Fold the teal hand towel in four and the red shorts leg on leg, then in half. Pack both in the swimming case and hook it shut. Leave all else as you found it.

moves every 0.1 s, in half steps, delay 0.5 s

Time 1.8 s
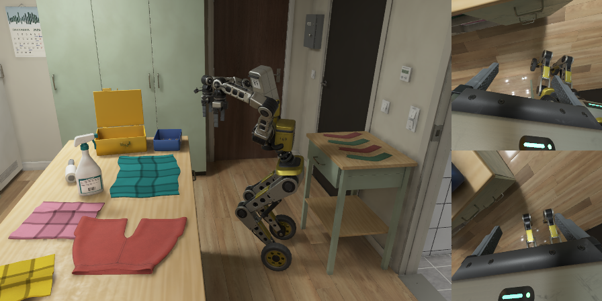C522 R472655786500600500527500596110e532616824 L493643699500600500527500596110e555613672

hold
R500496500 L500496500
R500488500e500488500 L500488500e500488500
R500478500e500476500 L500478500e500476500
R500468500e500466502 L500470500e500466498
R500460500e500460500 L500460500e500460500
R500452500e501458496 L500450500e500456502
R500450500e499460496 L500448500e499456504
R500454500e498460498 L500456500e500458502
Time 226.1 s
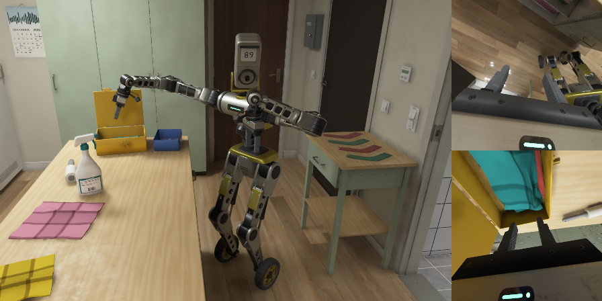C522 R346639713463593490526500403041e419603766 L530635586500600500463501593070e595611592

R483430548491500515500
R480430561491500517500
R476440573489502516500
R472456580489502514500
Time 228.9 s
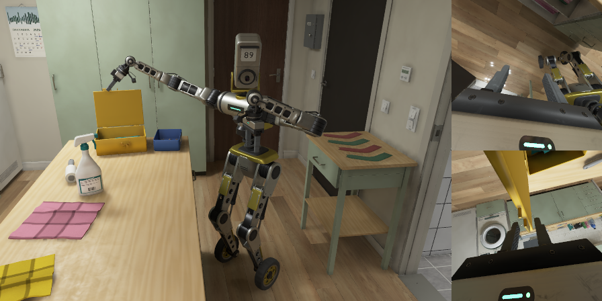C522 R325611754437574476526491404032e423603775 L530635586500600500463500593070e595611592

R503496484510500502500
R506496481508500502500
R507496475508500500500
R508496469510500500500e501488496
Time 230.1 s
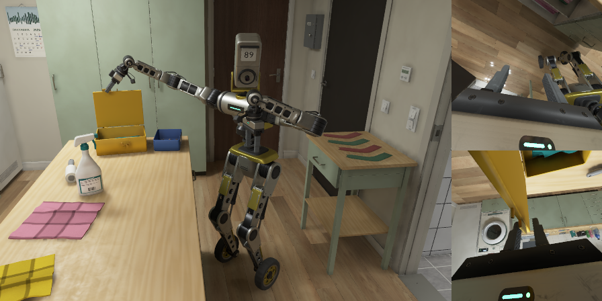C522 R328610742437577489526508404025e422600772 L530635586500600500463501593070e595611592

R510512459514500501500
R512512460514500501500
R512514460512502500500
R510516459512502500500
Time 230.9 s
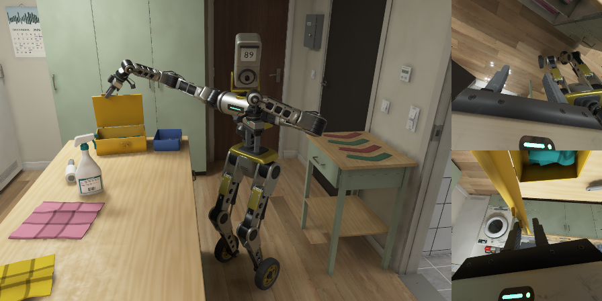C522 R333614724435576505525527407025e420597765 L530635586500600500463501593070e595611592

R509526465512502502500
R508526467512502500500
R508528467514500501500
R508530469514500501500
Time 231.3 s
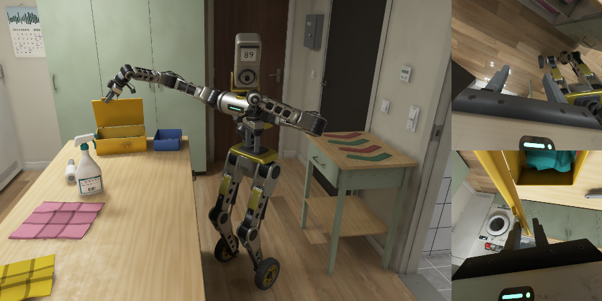C522 R335618715435575514524538411025e418596759 L530635586500600500463501593070e595611592

R508532471512502500500
R507532473512502500500
R507534473514502501500
R507534473514502503500
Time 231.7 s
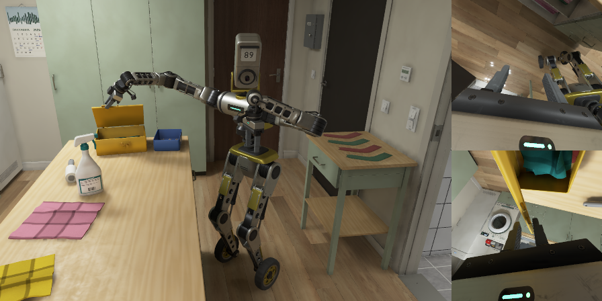C522 R337624708434572522523547415025e417594752 L530635586500600500463500593070e595611592

R507534475514500503500
R506536479514500501500
R506536481512502500500
R503536482512502502500
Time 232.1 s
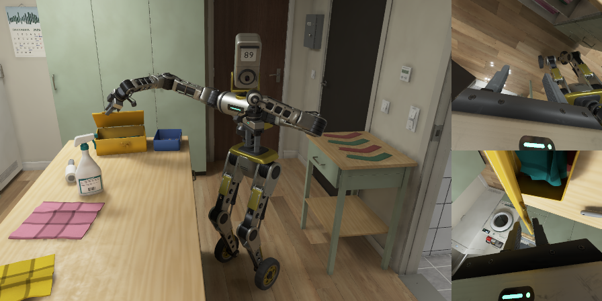C522 R339632701434569530522556420025e416595744 L530635586500600500463501593070e595611592

R503534484512502502500
R502532488510502500500
R504530489510502500500e496524477
R504528491508500502500
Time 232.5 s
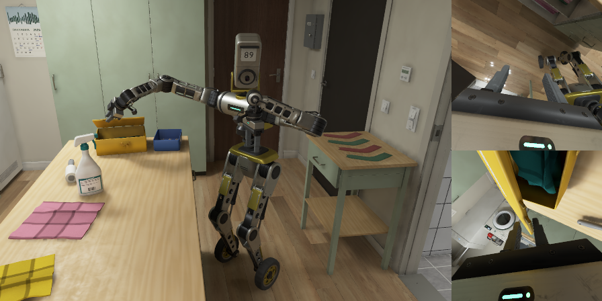C522 R340640696433564538520564426025e415597737 L530635586500600500463501593070e595611592

R501518494506500501500
R500504498502500500500
hold
hold
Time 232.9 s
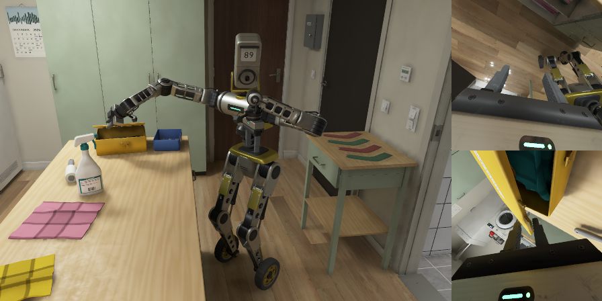C522 R341647693433560544518570431025e414601730 L530635586500600500463500593070e595611592

R500510498504500501500
R501522494508502502500
R502528492508502502500
R502528492508500502500
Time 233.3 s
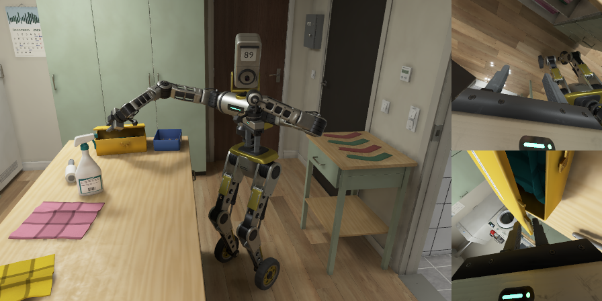C522 R341649692433559545518572433025e414603729 L530635586500600500463500593070e595611592

R501528494510500502500
R503530494510502500500
R503526496508502500500
R500522498506502501500
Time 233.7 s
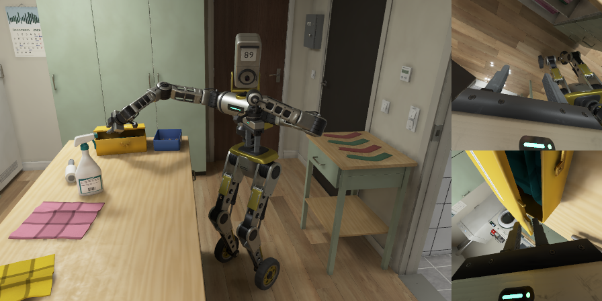C522 R341653691433556548517575436025e414605725 L530636586500600500463500593070e595611592

R500518498506502501500
R500518498506500501500
R500516498504500501500
R500514498504500501500
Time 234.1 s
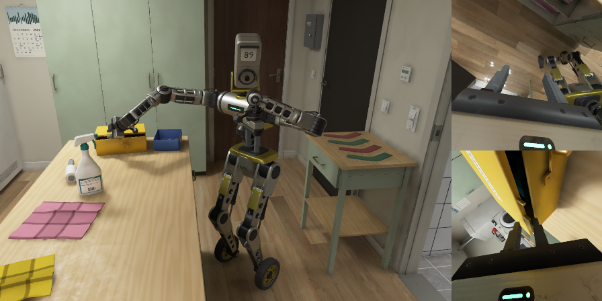C522 R342659690433553553516579441025e414609720 L530635586500600500463500593070e595611592

hold
R500504500
hold
hold
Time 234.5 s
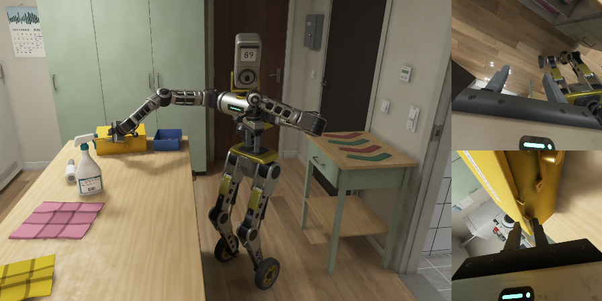C522 R342663690433550555515582444025e415612717 L530635586500600500463500593070e595611592

R500498498
R503492494
R509482483
R513478474
R516478471
R518482471
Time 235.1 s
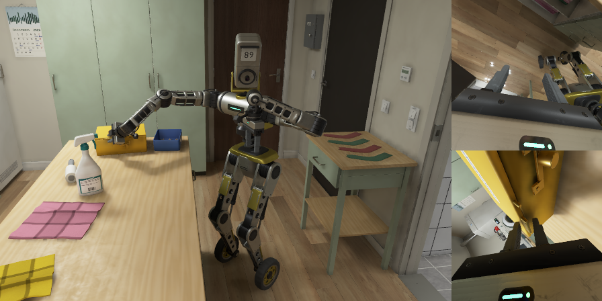C522 R342664690433549556514583446025e415613717 L530635586500600500463500593070e595611592

R516488483500498498500
R514492492501494496500
R514494501502492492500
R514494501503488486500
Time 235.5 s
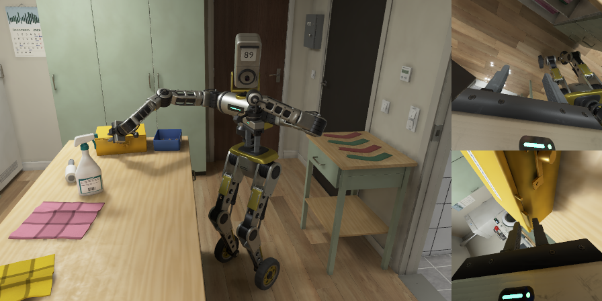C522 R344660686433549556515582445025e416611714 L530635586500600500463500593070e595611592

R514496501503484484500
R515496499503480482500
R514496501502478478500
R514496501503476476503
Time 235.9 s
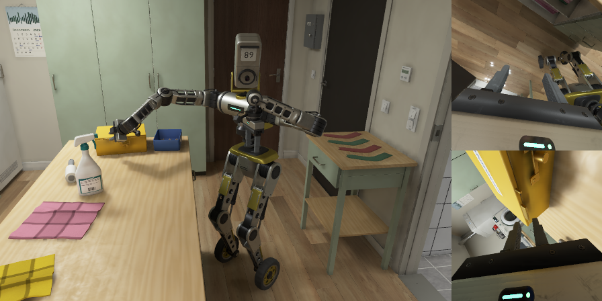C522 R348657682432550554518582446025e416608715 L530635586500600500463500593070e595611592

R514496501505474476500
R514498501505474476500
R514498501503474476500
R516500501503474474500
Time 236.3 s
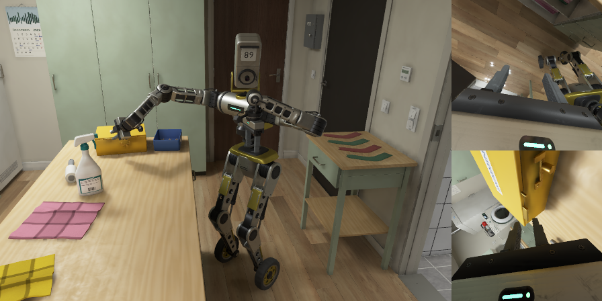C522 R351656682433558546536580452025e415604722 L530635586500600500463500593070e595611592

R514498503505476476500
R514500503504478478500
R514502503502480480500
R514502503501480482500
